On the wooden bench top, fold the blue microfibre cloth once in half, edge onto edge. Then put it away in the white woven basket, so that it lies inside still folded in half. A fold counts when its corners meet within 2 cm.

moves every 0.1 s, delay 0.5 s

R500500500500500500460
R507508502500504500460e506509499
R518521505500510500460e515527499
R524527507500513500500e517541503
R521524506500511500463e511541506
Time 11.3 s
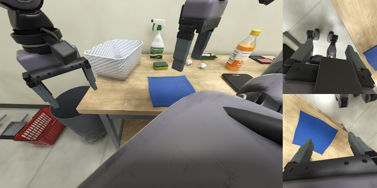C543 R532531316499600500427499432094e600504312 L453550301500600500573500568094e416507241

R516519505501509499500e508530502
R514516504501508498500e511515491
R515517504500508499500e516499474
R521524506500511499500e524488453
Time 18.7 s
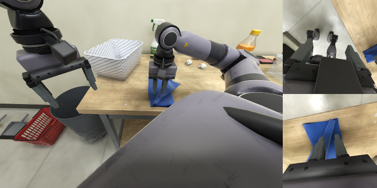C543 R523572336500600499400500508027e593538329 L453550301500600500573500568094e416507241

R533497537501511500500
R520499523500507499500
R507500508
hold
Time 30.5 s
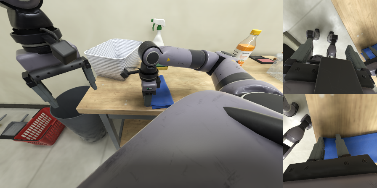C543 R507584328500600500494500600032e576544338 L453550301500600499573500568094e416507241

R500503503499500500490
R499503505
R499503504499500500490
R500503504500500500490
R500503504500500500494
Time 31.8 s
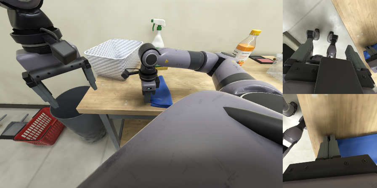C543 R507586331500600500494500600005e576545338 L453550301500600500573500568094e416507241

R510482502
R516477502
R521477501
R525479502
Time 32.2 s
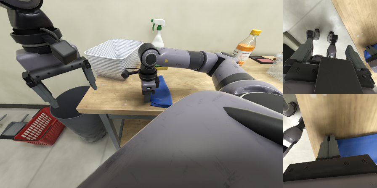C543 R507586331500600500494500600004e576545338 L453550301500600500573500568094e416507241

R524482501
R515489501
R506496500
hold
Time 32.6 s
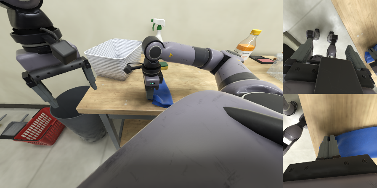C543 R512578332500600500494500600004e582541336 L453550301500600499573500568094e416507241

hold
hold
hold
R488507499
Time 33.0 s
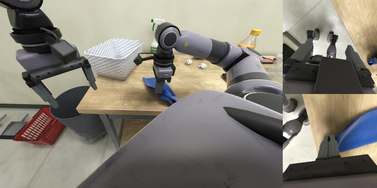C543 R520572332500600500494500600004e588538332 L453550301500600500573500568094e416507241

R477514498
R472517498
R473517498e475507512
R478517498
R482518499
R490517499
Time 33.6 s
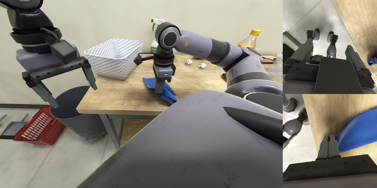C543 R517574332500600500494500600004e583540335 L453550301500600500573500568094e416507241

R495514499500500501510
R499508497500500501509
R500503496500500500518
R500502495
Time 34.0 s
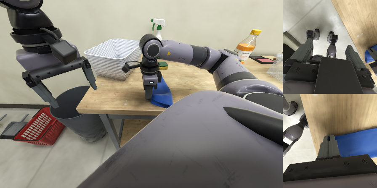C543 R507581331501600500494500600004e574543339 L453550301500600499573500568094e416507241

R500502494500499500518
R501502493
R501502494
R501502496
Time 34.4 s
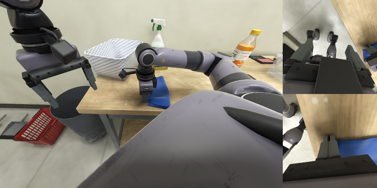C543 R505586331500600500494500600014e574545339 L453550301500600500573500568094e416507241

R500500498
R501492498
R501483499499498500500
R502482499500484500500
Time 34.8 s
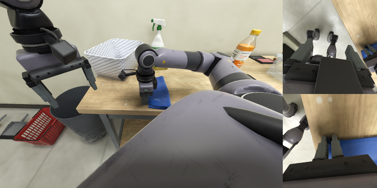C543 R505586328500600501494499600031e573545339 L453550301500600500573500568094e416507241

R501487498500468500500
R502491497500459499500
R502492497499457499500
R503492497499458499500
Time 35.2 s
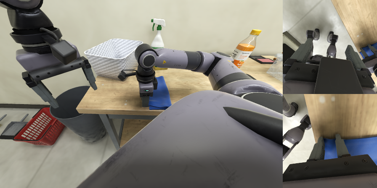C543 R505584327500600500493500600031e573544340 L453550301500600499573500568094e416507241

R503492497500458499500
R503492496500457499500
R502492496500457499500
R502492497499457500500e502496500
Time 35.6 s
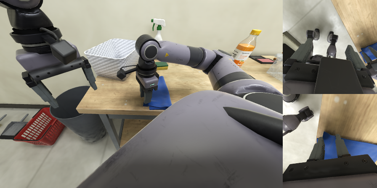C543 R505578326500600500449500586031e572543340 L453550301500600499573500568094e416507241

R502493497499461499500e503489500
R502495498500476499500e503491500
R500498499500491500500e502496500
hold
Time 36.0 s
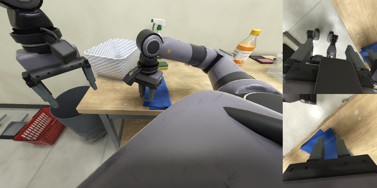C543 R507575325500600500408500539031e572542340 L453550301500600499573500568094e416507241

hold
R499503502500522500500
R497506504501543500500
R496508505501552501500
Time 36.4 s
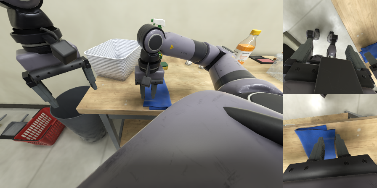C543 R507572324500600500400500494031e573539340 L453550301500600500573500568094e416508241

R496508504500553501500
R497507505500553501500
R497507505501553501500
R497508504501553501500e501500500
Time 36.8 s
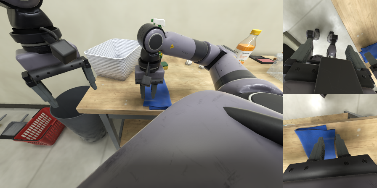C543 R507573324500600500401500515031e573540340 L453550301500600500573500568094e416507241

R496508504500553501500e501498500
R496507505500553501500
R497507504501549501500
R498504503501531500500
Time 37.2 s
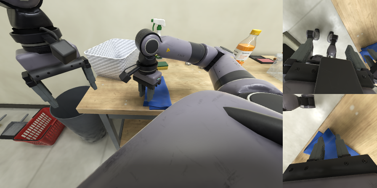C543 R505576327500600500440500580031e572541340 L453550301500600499573500568094e416507241

R499501501500512500500
hold
hold
R500507500
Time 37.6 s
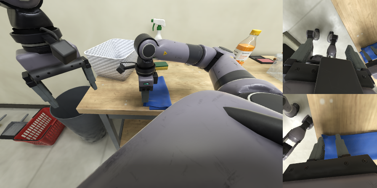C543 R504580328500600500513500599031e572541340 L453550301500600499573500568094e416507241

R499514501
R500516501
R500513500
R500508500
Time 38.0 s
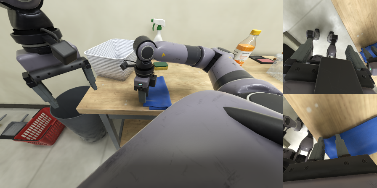C543 R503580329500600500532500595031e572541340 L453550301500600499573500568094e416507241

R500503500500500500492
R500503501
R501503503500500500490
R501503504
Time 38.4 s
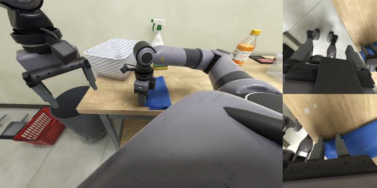C543 R503586329500600500532500595031e573543340 L453550301500600499573500568094e416507241

R501503505
R501503504499500501490
R502503505499500501490
R502503505500500500494
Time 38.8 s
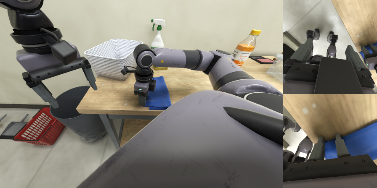C543 R503586330501600500532499595031e573543340 L453550301500600500573500568094e416507241

R502503505500500500494
hold
hold
hold
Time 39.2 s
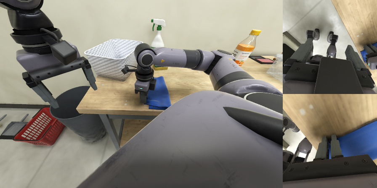C543 R504586332500600500532500595011e574543340 L453550301500600500573500568094e416507241

R503492501
R506480501
R510473501500500500490
R512474501
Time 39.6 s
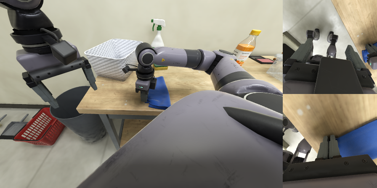C543 R504586333500600500532500595006e574543339 L453550301500600500573500568094e416507241

R509484501
hold
R500499500
hold
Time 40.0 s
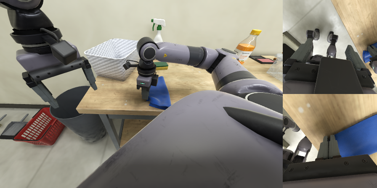C543 R507579333500600500532500595005e576540339 L453550301500600499573500568094e416507241

hold
hold
R493510500
R488520500
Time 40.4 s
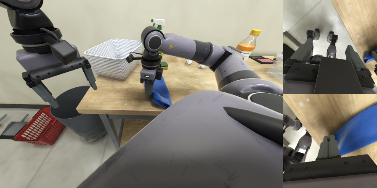C543 R509575333500600500532500595005e577539338 L453550301500600499573500568094e416507241

R488522501
R491520501
R495516500
R498513499500500500510
R499507498500500500509
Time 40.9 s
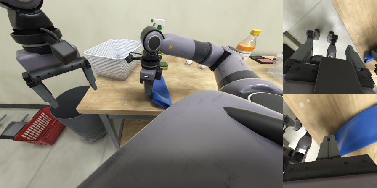C543 R507578333500600500532500595005e575541339 L453550301500600500573500568094e416507241

R499503496500500500518
R498503495
R498502494500500500527
R499502494
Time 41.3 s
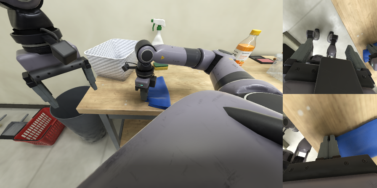C543 R504585333500600500532500595005e574543339 L453550301500600499573500568094e416507241

R499502494
hold
R500500498499499500496
R501493498
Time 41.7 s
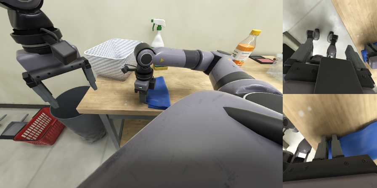C543 R503586332500600500532500595014e573543340 L453550301500600500573500568094e416507241

R501485498500495500500
R502486497499479500500e499492500
R503492496498461498500
R504497494498452498500
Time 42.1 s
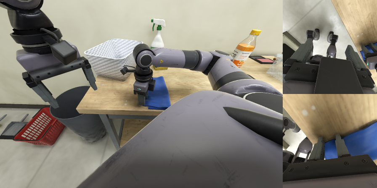C543 R503586330500600501532499595032e572544340 L453550301500600499573500568094e416507241

R504498494498451498500
R505497494498451498500
R505497493498451498500
R505497493498451498500
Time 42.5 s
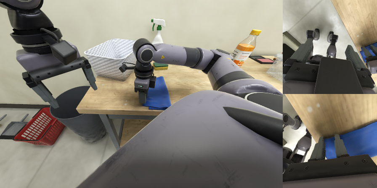C543 R503582329500600499511501599028e572542340 L453550301500600499573500568094e416508241

R505497494498450498500
R505498494497451497500
R504498494498455498500
R502499497499471499500e501498501
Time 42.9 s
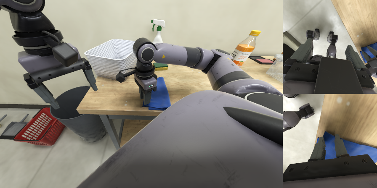C543 R505581326503600498443503582028e571543340 L453551301500600499573500568094e416508241

R501499499
hold
hold
R498510499500505500500
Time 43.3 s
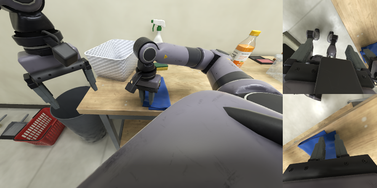C543 R507580323507600499403507523028e571543341 L453551301500600499573500568094e416508241

R496519498500509500500
R497520498500507500500
R498515499
R500508500
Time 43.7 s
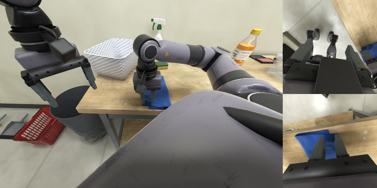C543 R508578323507600500400507506028e571541341 L453549301500600500573500568094e416507241

R500503500500500500490
R502503500
R504502500499500500490
R505503499
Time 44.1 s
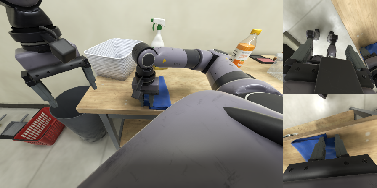C543 R507585322507600499401507515028e570543341 L453549301500600499573500568094e416507241

R505503499
R505503499500500500491
R506503499500500500491
hold
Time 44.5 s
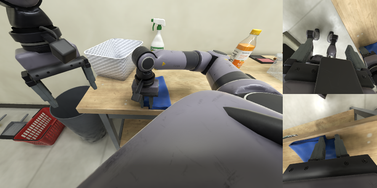C543 R507585322507600500401507515028e571543340 L453549301500600500573500568094e416507241

hold
hold
R503494500
R505486500
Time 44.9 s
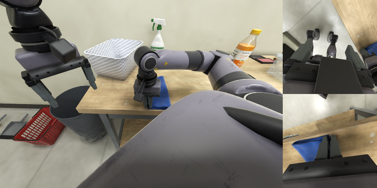C543 R509585322507600500401507515008e573543340 L453549301500600500573500568094e416507241

R511481501499500500495
R517480502
R523480502
R523482502
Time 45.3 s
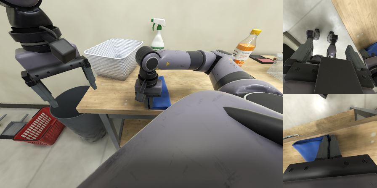C543 R509585322507600500401507515008e573543340 L453549301500600500573500568094e416507241

R516489501
R506496500500500499500
hold
R499500500
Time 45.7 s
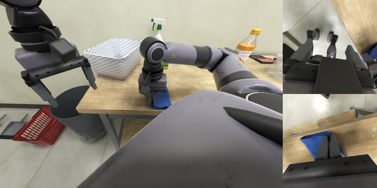C543 R515577322506600499401507515007e580539337 L453549301500600499573500568094e416507241

hold
hold
hold
hold
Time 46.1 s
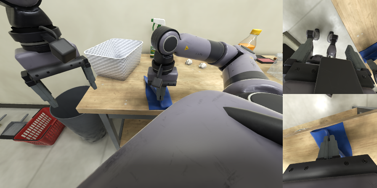C543 R520573322507600499401507515004e584538335 L453549301500600499573500568094e416507241

R502492501
R506484501
R511485501
R516491501
R519497501
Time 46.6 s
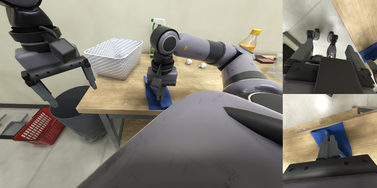C543 R520573322507600499401507515004e583538335 L453549301500600499573500568094e416507241

R519501501
R512502501
hold
R500500500
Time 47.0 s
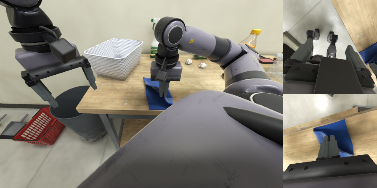C543 R524567323507600499401507515004e587536333 L453549301500600499573500568094e416507241

hold
hold
hold
R491507499
